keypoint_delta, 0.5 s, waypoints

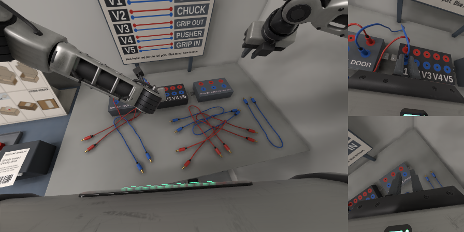R 274 233 417, 12 82 56, 98 0 -20, 24. L -103 380 365, -15 64 75, 98 0 20, 12. Base. Head -3 57. Camera 461, 0 84 54, 100 0 0

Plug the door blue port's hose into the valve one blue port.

R500500500 L500513500488500497511500502 B500500500 E500499
